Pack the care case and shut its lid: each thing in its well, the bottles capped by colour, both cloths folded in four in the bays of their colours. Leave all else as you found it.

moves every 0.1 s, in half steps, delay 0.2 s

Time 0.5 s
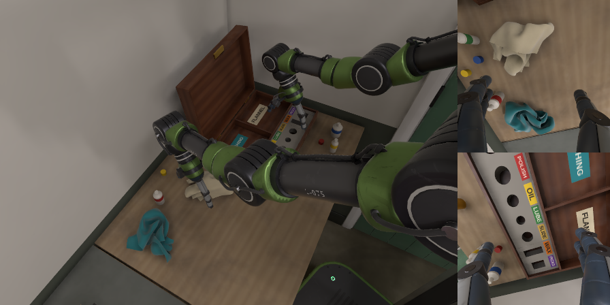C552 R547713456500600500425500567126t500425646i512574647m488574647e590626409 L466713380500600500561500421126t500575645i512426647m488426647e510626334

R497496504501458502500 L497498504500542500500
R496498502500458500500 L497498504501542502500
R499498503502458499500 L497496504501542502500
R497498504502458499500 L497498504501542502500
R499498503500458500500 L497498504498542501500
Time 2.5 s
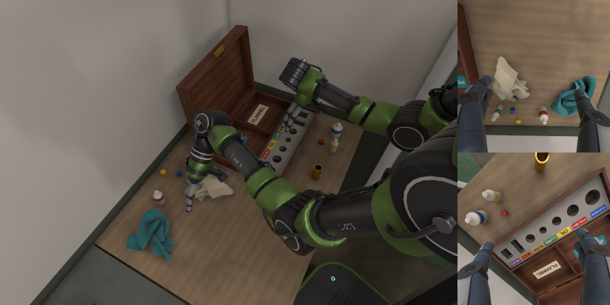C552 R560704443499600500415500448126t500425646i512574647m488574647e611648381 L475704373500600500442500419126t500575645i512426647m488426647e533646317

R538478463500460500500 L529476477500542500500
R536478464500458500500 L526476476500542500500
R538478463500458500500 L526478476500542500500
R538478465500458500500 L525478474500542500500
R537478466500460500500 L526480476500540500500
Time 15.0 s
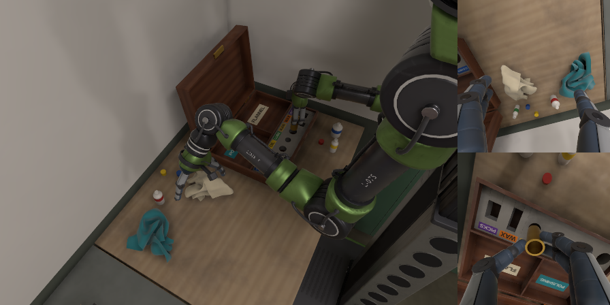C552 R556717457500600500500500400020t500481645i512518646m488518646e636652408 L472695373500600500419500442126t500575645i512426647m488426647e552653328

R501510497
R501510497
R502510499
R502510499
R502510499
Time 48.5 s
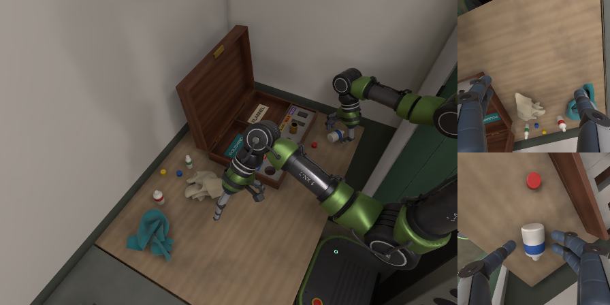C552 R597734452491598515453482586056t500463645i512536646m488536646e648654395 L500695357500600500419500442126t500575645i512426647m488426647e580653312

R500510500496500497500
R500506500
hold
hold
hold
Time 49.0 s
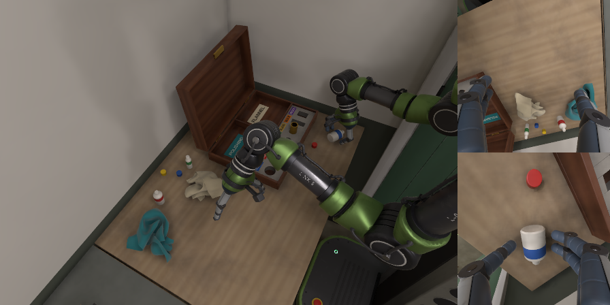C552 R597737452493599512452486587056t500463645i512536646m488536646e646654398 L500695357500600500419500442126t500575645i512426647m488426647e580653312

Rt500504500i500496500m500496500
Rt500505500i500495500m500495500
Rm500495500
Rt500504500i500495500m500495500
Rt500504500i500495500m500495500
Rt500504500m500495500
Rt500504500i500496500m500495500
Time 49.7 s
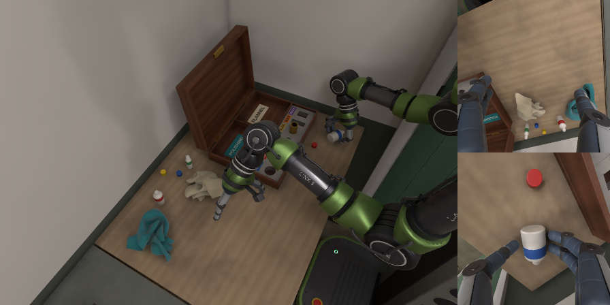C552 R597737452493599512452486587046t500468645i512531646m488530646e646654398 L500695357500600500419500442126t500575645i512426647m488426647e580653312

Rt500504500i500496500m500495500
Rt500504500i500496500m500495500
Rt500499500i500496500m500501500
Rt500503499i500498499m500497499
Rt500511497i500493498m500491498
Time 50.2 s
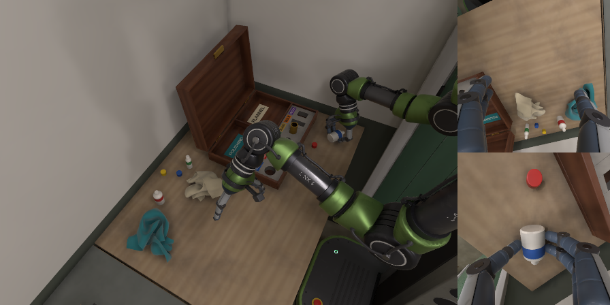C552 R597737452493599512452486587035t500473645i512525646m488524647e646654398 L500695357500600500419500442126t500575645i512426647m488426647e580653312

Rt500518494i500488496m500486496
Rt500519493i500486496m500485495
Rt500518494
Ri500485496m500484495
hold
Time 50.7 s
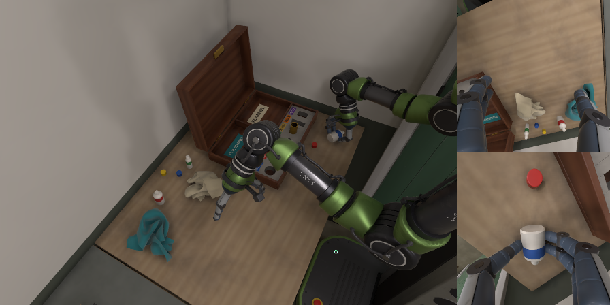C552 R597737452493599512452486587031t500476644i512524646m488524646e646654398 L500695357500600500419500442126t500575645i512426647m488426647e580653312

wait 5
R502486495503500501500
R501476488506502504500
R494472474504510504500
R485476461501518506500
R474482448495524507500
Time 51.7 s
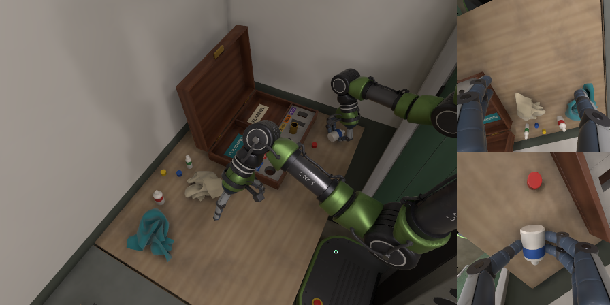C552 R597735452492599513453485587031t500476644i512524646m488524646e647654396 L500695357500600500419500442126t500575645i512426647m488426647e580653312

R469490442491528509500
R467494438489530510500
R464496437488530508500
R464496437488530508500
R464496437487530506500
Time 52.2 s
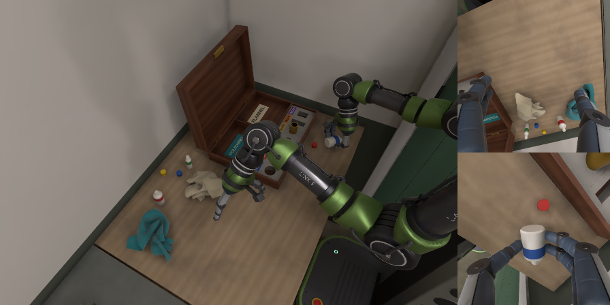C552 R591732440489599512472485595031t500476644i512524646m488524646e652653392 L500695357500600500419500442126t500575645i512426647m488426647e580653312

R460498442490526503500
R454500445491522500500
R451502446492520497500
R449502447494520496500
R450502449494520496500
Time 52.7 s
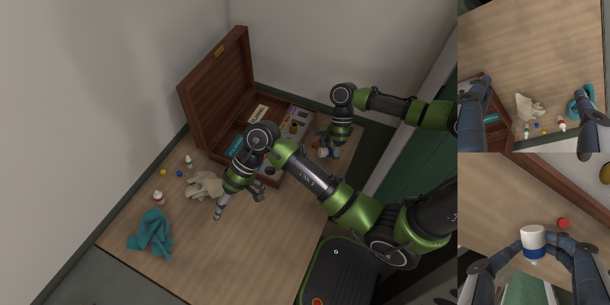C552 R582732427490599507491492599031t500476644i512524646m488524646e655653392 L500695357500600500419500442126t500575645i512426647m488426647e580653312

R450502449494520496500
R450502449493518495500
R450504449493518495500
R457506454495516494500
R463508462495514494500
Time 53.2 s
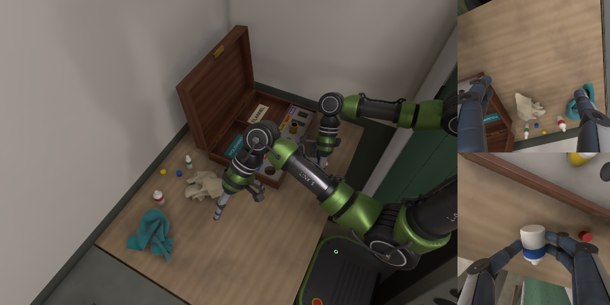C552 R570733416495600504506496600031t500476644i512524646m488524646e651654397 L500695357500600500419500442126t500575645i512426647m488426647e580653312

R479512475495508494500
R487512487496504496500
R497510495496502497500
hold
hold
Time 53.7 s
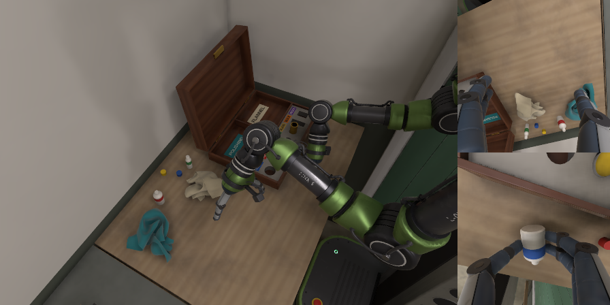C552 R564735410500600501514499599031t500476644i512524646m488524646e645654400 L500695357500600500419500442126t500575645i512426647m488426647e580653312

hold
R502500499
R502502499
R502504499
R502504499
R502506499
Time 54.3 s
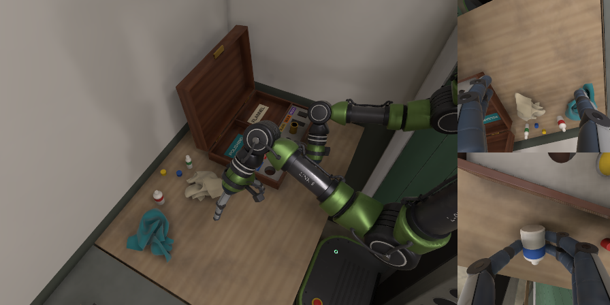C552 R564736410500600500514500599031t500476644i512524646m488524646e645654400 L500695357500600500419500442126t500575645i512426647m488426647e580653312

R502506499
R502506499
R502506499
R502498499t500516495i500485495
R502498499
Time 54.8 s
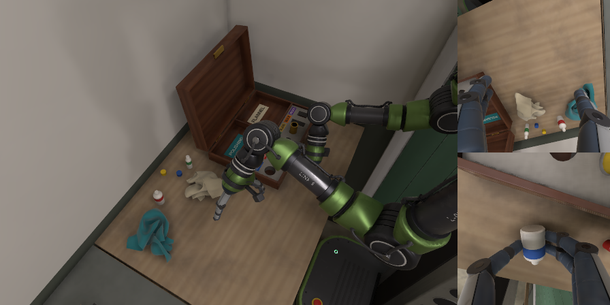C552 R564737410500600500514500599031t500476644i512524646m488524646e644654400 L500695357500600500419500442126t500575645i512426647m488426647e580653312

hold
hold
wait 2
Rt500513496i500488496m500487496
Rt500505499i500495499m500495499
Rt500499500i500501500m500501500
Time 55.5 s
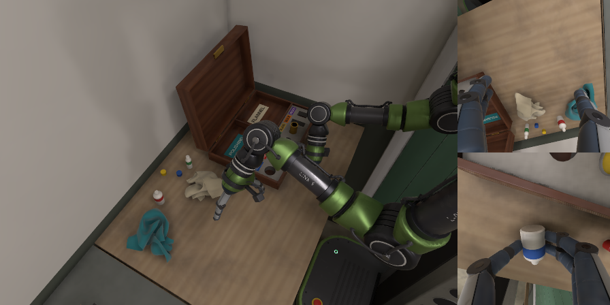C552 R564737410500600500514500599031t500475644i512524646m488523646e644654400 L500695357500600500419500442126t500575645i512426647m488426647e580653312

Rt500498500i500502500m500502500
Rt500497500i500503500m500503500
R502500499t500497500i500504500m500504500
Rt500495500i500505500m500506500
hold
Rt500498501
Rt500499501
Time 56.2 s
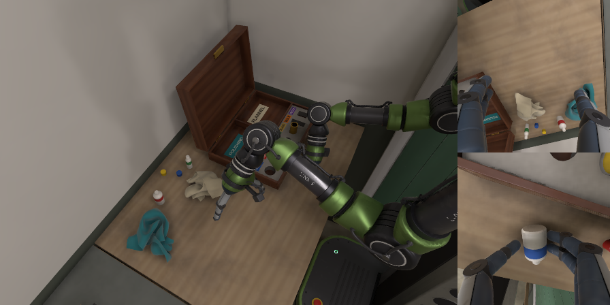C552 R564737410500600500514500599042t500470645i512529646m488529647e644654400 L500695357500600500419500442126t500575645i512426647m488426647e580653312

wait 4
R502498499499500503500
R504498498500500509500
R506498499502500517500
R508496498504500527500
R508496498504500531500
R511496499505500533500
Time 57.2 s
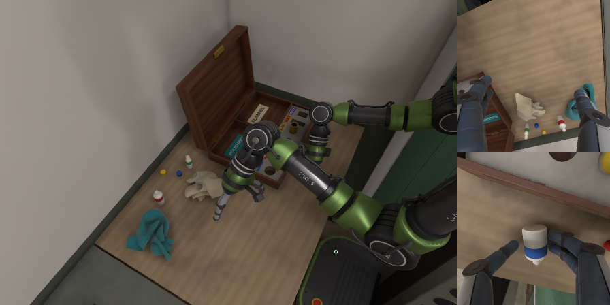C552 R564737410496600500514501599047t500467646i512531646m488532647e646654399 L500695357500600500419500442126t500575645i512426647m488426647e580653312

R509496500506500535500
R508496498506500535500
R508498498504500536500
R508498498504500534500
R508498498504500534500
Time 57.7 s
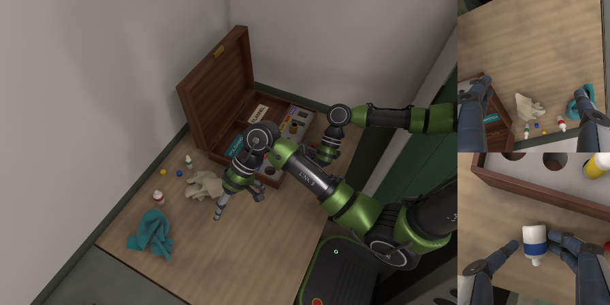C552 R565736410474597504514500599047t500467646i512531646m488532647e659653394 L500695357500600500419500442126t500575645i512426647m488426647e580653312

R508500498506502535500
R508502498506502535500
R510502497506500535500
R508502498504500536500
R508502498504500534500
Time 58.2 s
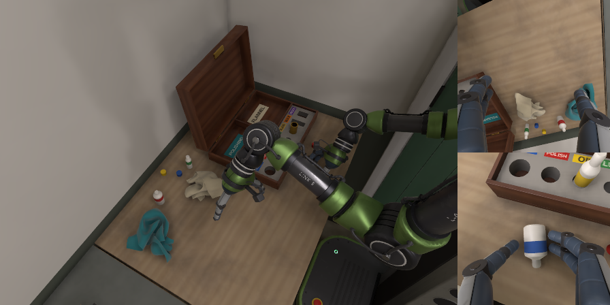C552 R566736409448585507514500599047t500468646i512531646m488532647e667651389 L500695357500600500419500442126t500575645i512426647m488426647e580653312

R506502499504500534500
R506504499505500533500
R507504496505500533500
R505502497504500531500
R506502499504500527500
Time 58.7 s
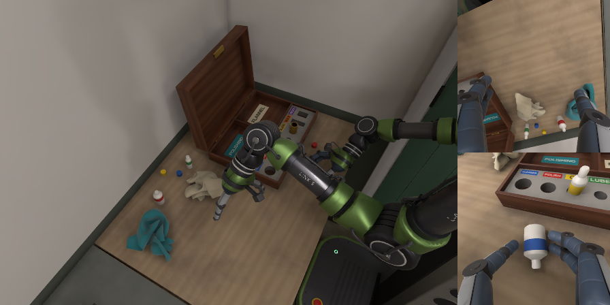C552 R567736409428569510514500599047t500468646i512531646m488532647e670649384 L500695357500600500419500442126t500575645i512426647m488426647e580653313

R504500500504500521500
R504500500503500514500
hold
hold
hold
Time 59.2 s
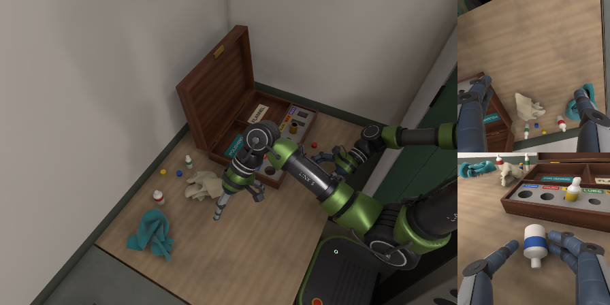C552 R567737409417555511514500599047t500468646i512531646m488532647e669649382 L500695357500600500419500442126t500575645i512426647m488426647e580653313

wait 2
R501502497
R499502498
R499504498
R500504500
R500506500
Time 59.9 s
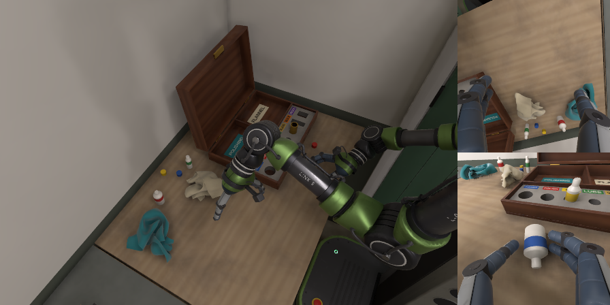C552 R567737409416553512514500599047t500468646i512531646m488532647e668649382 L500695357500600500419500442126t500575645i512426647m488426647e580653313

R500506500
R500506500
R502504499
R502502499
hold
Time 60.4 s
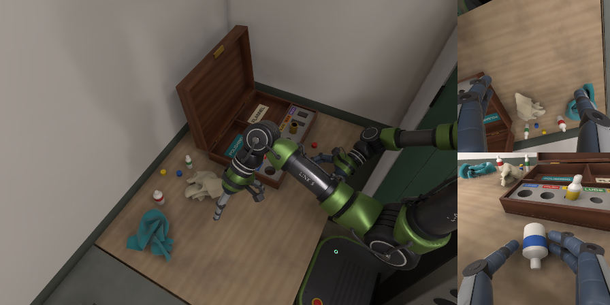C552 R567738409416553512514500599047t500468646i512531646m488532647e667650383 L500695357500600500419500442126t500575645i512426647m488426647e580653313

hold
Rt500505500i500496500m500495500
hold
Rt500505500i500496500m500495500
Rt500505500i500496500m500495500
Rt500505500i500496500m500495500
Rt500505500i500496500m500495500
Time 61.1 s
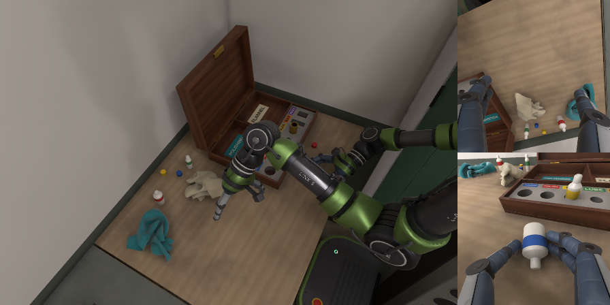C552 R567739409416553512514500599039t500472646i512528646m488528647e667650383 L500695357500600500419500442126t500575645i512426647m488426647e580653313

Rt500500499i500501500m500495500
Rt500503499i500498500m500497499
Rt500510497i500493498m500493498
Rt500517495i500488497m500488496
Rt500518494i500487496m500486496
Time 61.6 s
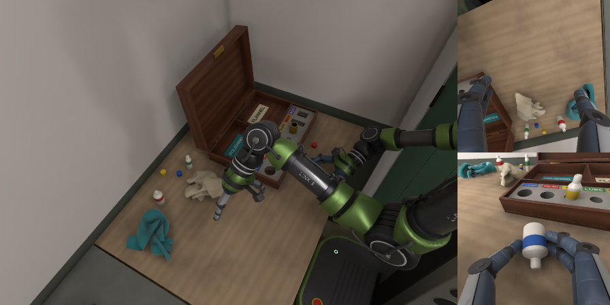C552 R567739409416553512514500599033t500475645i512525647m488525647e667650383 L500695357500600500419500442126t500575645i512426647m488426647e580653313

Ri500486496m500485495
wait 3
Rt500511496i500490497m500489497
hold
Rt500511497
Ri500490498
Rt500512496
Rt500514495i500489497m500488496
Rt500512496i500491497m500490497
R501494497t500511497
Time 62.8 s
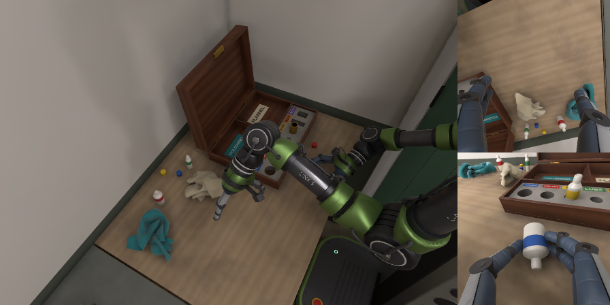C552 R567739409416553512514500599030t500477645i512525646m488525647e667650383 L500695357500600500419500442126t500575645i512426647m488426647e580653313

R501478497m500489497
R499462498499502498500i500490498
R497450499497504495500
R495450498496506488500
R490456498495508480500
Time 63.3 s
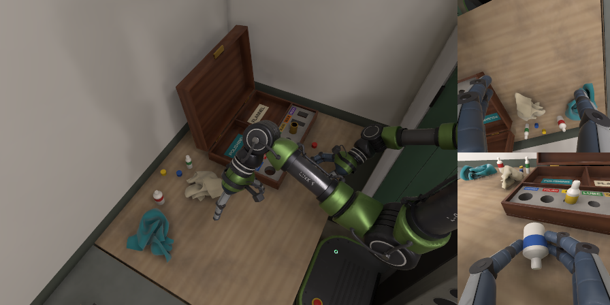C552 R567735409417554512514500599030t500477645i512525646m488524647e669649382 L500695357500600500419500442126t500575645i512426647m488426647e580653313

R486464498493510477500t500512496i500490497
R483470497491512473500t500514495i500488496m500487496
R482474496492514470500t500516495i500487496m500486496
R480474496491514469500t500516494
R479474495491516469500i500487496
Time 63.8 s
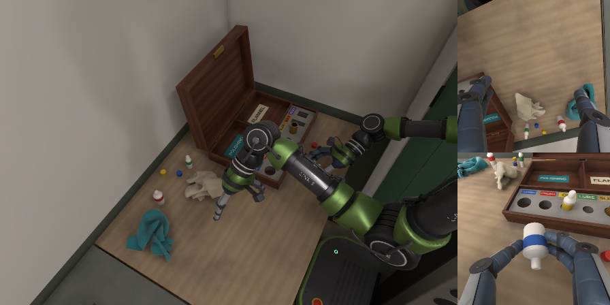C552 R565727409426565514520502598030t500477645i512524646m488524646e675647383 L500695357500600500419500442126t500575645i512426647m488426647e580653313

R482474496491516469500
R482476496491516469500
R481476498491514469500
R480476496489514470500
R480476496489514470500
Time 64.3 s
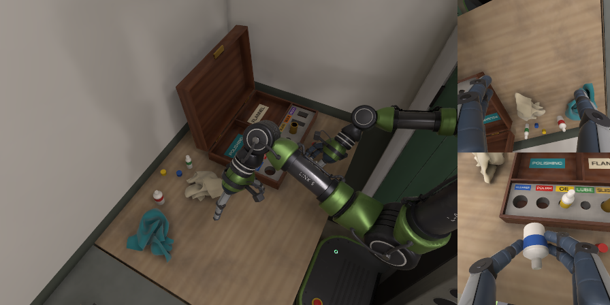C552 R560722408447583516533502594030t500478645i512524646m488524646e674649390 L500695357500600500419500442126t500575645i512426647m488426647e580653313

R480480496489514470500
R477482498487516470500
R475486499484516472500
R474490502480516474500
R471494505481516476500
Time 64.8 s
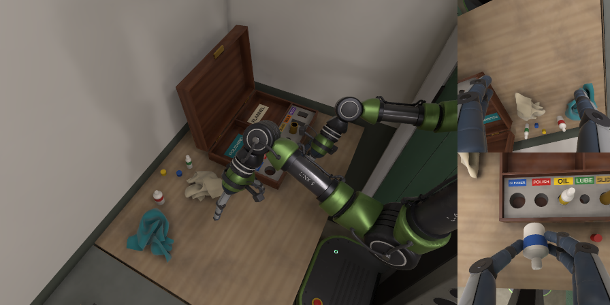C552 R556718408467593514542501591030t500478645i512524646m488524646e664652395 L500695357500600500419500442126t500575645i512426647m488426647e580653313

R469498504479518477500
R469498504479518477500
R470498504479518477500
R471496505479518477500t500511497i500490497m500489497
R471498505479518477500
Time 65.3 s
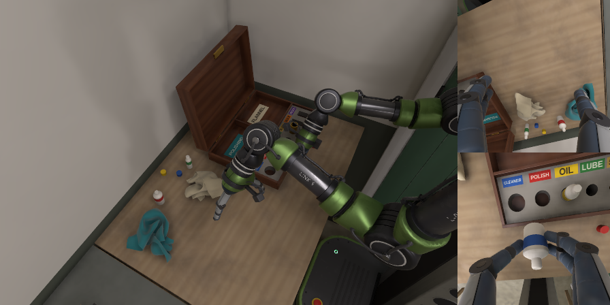C552 R550718409486599502554506584030t500478645i512524646m488524646e650654398 L500695357500600500419500442126t500575645i512426647m488426647e580653312

R469498504479518477500
R469498504479518477500
R469498504479518477500
R470498504479518477500
R471498505479518477500
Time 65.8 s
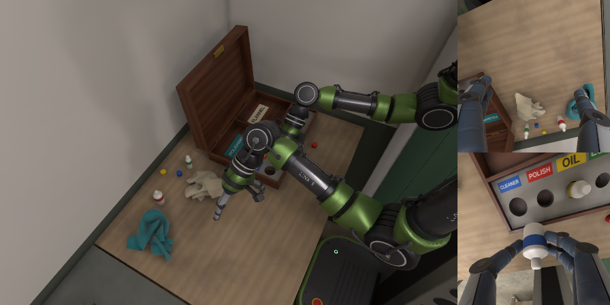C552 R543718410505599486568507573030t500477645i512524646m488524646e635654403 L500695357500600500419500442126t500575645i512426647m488426647e580653312

R471498505479518477500
R471500505480518479500
R471500505482518478500
R471502505482516478500
R471506505483516479500
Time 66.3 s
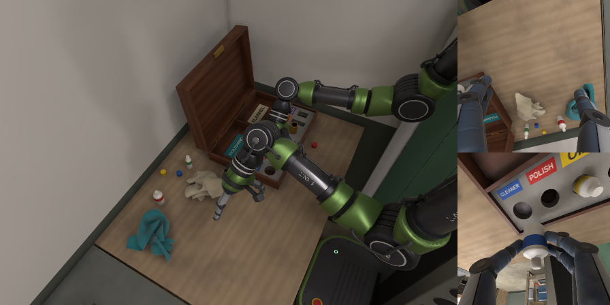C552 R537718410519593469578505562030t500477645i512524646m488524646e621651408 L500695357500600500419500442126t500575645i512426647m488426647e580653312

R471514505485514483500
R473520504487510488500
R478524504492506493500t500513496i500489497m500488497
R482524504t500515495i500488496m500487496
R488520504499502498500t500516494i500487496m500485495
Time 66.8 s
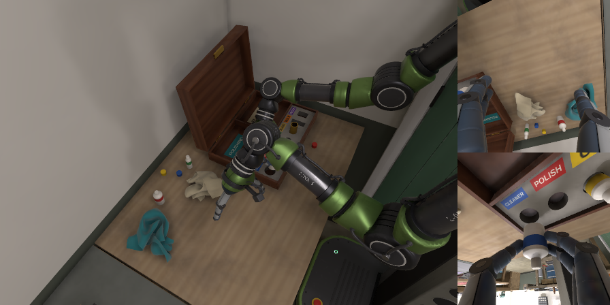C552 R530721411527585456584501554030t500477645i512524646m488524646e607645415 L500695357500600500419500442126t500575645i512426647m488426647e580653312

Rt500514495i500488496m500487496
Rt500512496i500490497m500489497
Rt500511497i500491498m500490497
hold
hold
R502500499
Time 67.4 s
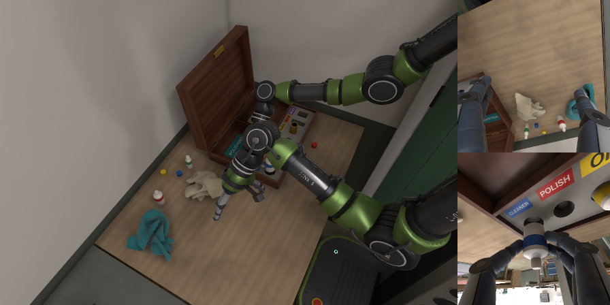C552 R528724412528584454585500553030t500477645i512524646m488524646e601642417 L500695357500600500419500442126t500575645i512426647m488426647e580653312

R502502499
R504506498
R504506498
R504508498
R502506499
R502506499
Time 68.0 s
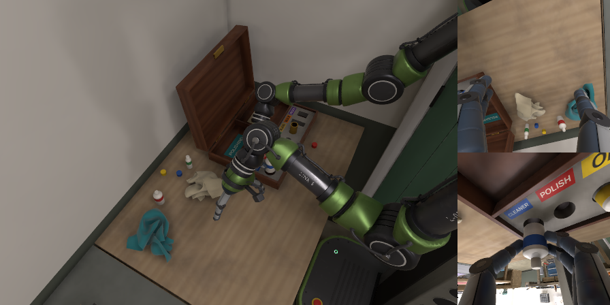C552 R528725412528584454585500553030t500477645i512524646m488524646e601641417 L500695357500600500419500442126t500575645i512426647m488426647e580653312

R502508499
R502508499
R502508499
R504506498
R504506498
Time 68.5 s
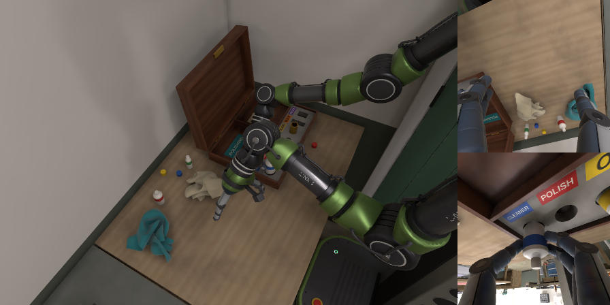C552 R528727412528584454585500553030t500477645i512524646m488524646e599641418 L500695357500600500419500442126t500575645i512426647m488426647e580653312

R502508499
R502508499
R502508499
R502508499
R502508499
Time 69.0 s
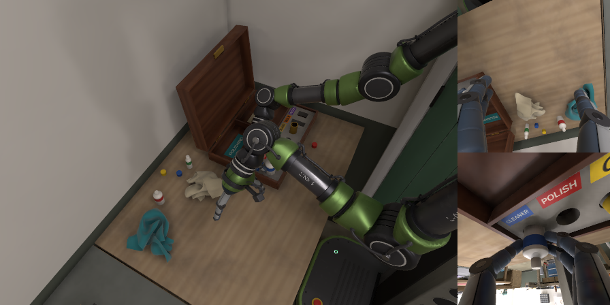C552 R528729412528584454585500553030t500477645i512524646m488524646e598640418 L500695357500600500419500442126t500575645i512426647m488426647e580653312

R502508499
hold
R502498499t500513496i500489497m500489497
Rt500514496i500488497m500488497
hold
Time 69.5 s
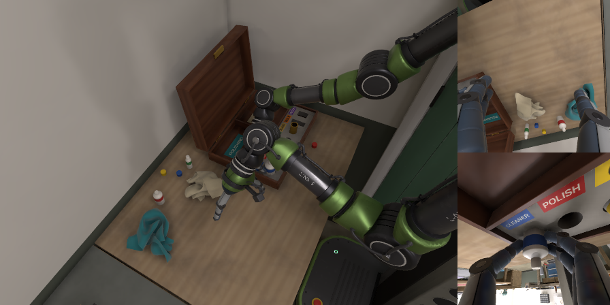C552 R528731412528584454585500553030t500477645i512524646m488524646e596638419 L500695357500600500419500442126t500575645i512426647m488426647e580653312

hold
hold
hold
R504496498t500511496i500490497m500489497
Rt500505499i500496499m500496499
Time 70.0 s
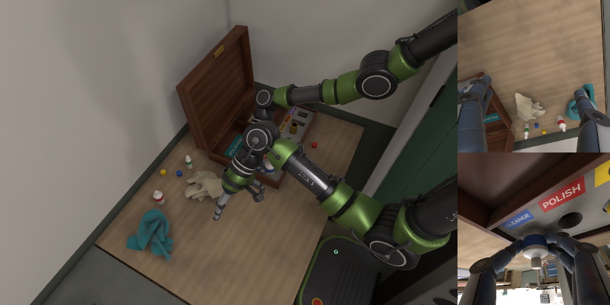C552 R528731412528584454585500553030t500477645i512524646m488524646e596639419 L500695357500600500419500442126t500575645i512426647m488426647e580653312

Rt500499500i500501500m500501500
Rt500498500i500502500m500502500
Rt500497500i500503500m500503500
Rt500497500i500504500m500504500
Rt500495500i500504500
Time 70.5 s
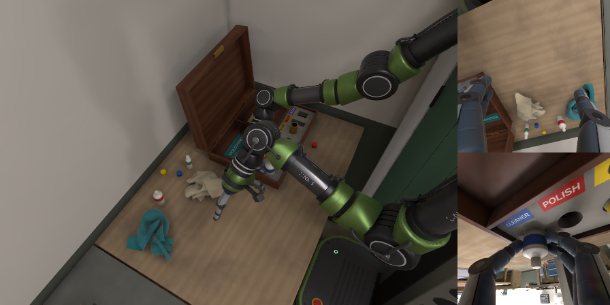C552 R528731412528584454585500553034t500475645i512526646m488526647e597639419 L500695357500600500419500442126t500575645i512426647m488426647e580653312

Ri500502500
Rt500497500
R503494501
R500478504
R500458509
R502440517503500501500
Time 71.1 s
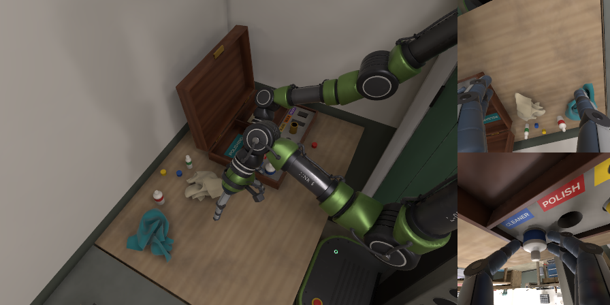C552 R528730412528584454585500553043t500469645i512530646m488530647e597639419 L500695357500600500419500442126t500575645i512426647m488426647e580653312

R509430522504498504500
R528436529510498506500
R548450534514496511500
R569464539521494514500
R582476544524492517500
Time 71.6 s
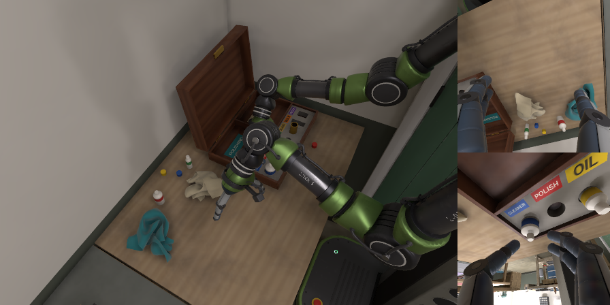C552 R529719416526586457585501553043t500469645i512530646m488530647e605644417 L500695357500600500419500442126t500575645i512426647m488426647e580653312

R588482546527490518500
R590486547527492518500
R588488546527492518500
R588490546526490516500
R588498546523488515500
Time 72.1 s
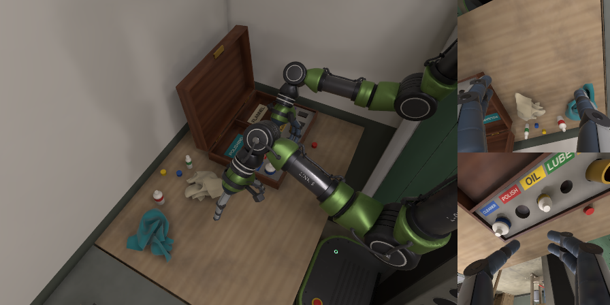C552 R545713426516595474582502558043t500469645i512530646m488530647e627652409 L500695357500600500419500442126t500575645i512426647m488426647e580653312

R588510546521488514500
R585520545518486513500
R582530544515486513500
R573538539513486509500
R563546533511488508500
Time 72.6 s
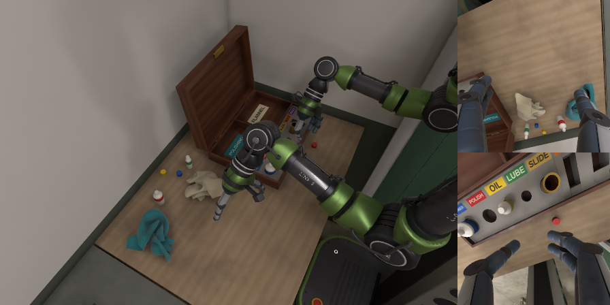C552 R564714436505600492576501564043t500469645i512530646m488530647e644654400 L500695357500600500419500442126t500575645i512426647m488426647e580653312

R546554524507492505500
R530560514
R514554506503498501500
R505542502
R502524499
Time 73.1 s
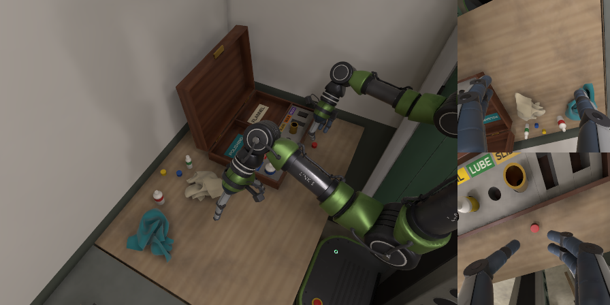C552 R576724443500600499571501570043t500469645i512530646m488530647e649654396 L500695357500600500419500442126t500575645i512426647m488426647e580653312

hold
hold
hold
Rt500504500i500496500m500496500
R499504498t500503500i500498500m500498500
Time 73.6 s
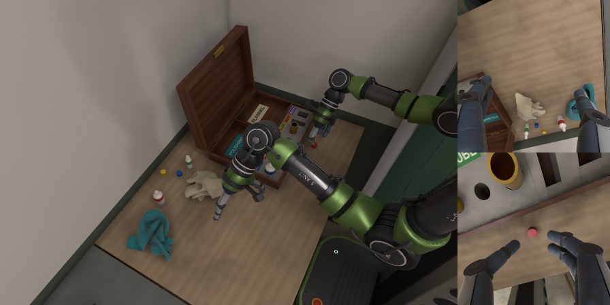C552 R577730444500600499571501571043t500469645i512530646m488530647e648654396 L500695357500600500419500442126t500575645i512426647m488426647e580653312

R499508498t500508498i500494499m500493499
R499512498502500499500t500502500i500499500m500498500
R499514498t500507498i500494499m500494499
R499514498t500498501i500501501m500500501
R499512498t500498501i500500501
R499512498m500502500
